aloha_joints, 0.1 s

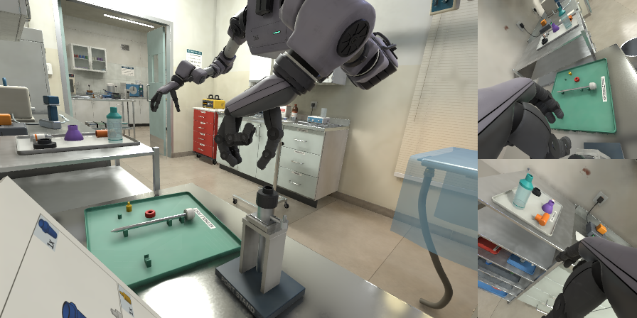R joints -41 61 132 14 -48 51, 344 -387 239, 0 0 -100, 100 0 0, 96, tips 15 -12 123, 26 105 124, 5 106 125, -16 106 122, -40 102 103. L joints 18 43 80 74 -83 -63, 493 474 224, 0 0 -100, -54 84 0, 30, tips 16 -26 123, 23 -70 124, 5 -72 124, -11 -40 65, -27 -38 59. Torso joints 626. Base. Camera 735 779 327, -57 -78 -26, -82 57 7
[0.310, 0.753, 1.398, 1.296, -1.454, -1.099, 0.32, 0.016, -0.026, 0.123, 0.023, -0.070, 0.124, 0.005, -0.072, 0.124, -0.011, -0.040, 0.065, -0.027, -0.038, 0.059, -0.717, 1.066, 2.299, 0.245, -0.846, 0.893, 1.00, 0.015, -0.012, 0.123, 0.026, 0.105, 0.124, 0.005, 0.106, 0.125, -0.016, 0.106, 0.122, -0.040, 0.102, 0.103, 0.626, 0.000, 0.000, 0.000]

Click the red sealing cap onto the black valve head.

[0.293, 0.609, 1.522, 1.124, -1.443, -0.935, 0.32, 0.015, -0.023, 0.124, 0.023, -0.071, 0.125, 0.005, -0.071, 0.124, -0.011, -0.040, 0.066, -0.027, -0.038, 0.060, -0.715, 1.064, 2.299, 0.246, -0.846, 0.890, 1.00, 0.015, -0.012, 0.123, 0.026, 0.105, 0.124, 0.005, 0.106, 0.125, -0.016, 0.106, 0.122, -0.040, 0.102, 0.103, 0.626, 0.000, 0.000, 0.000]
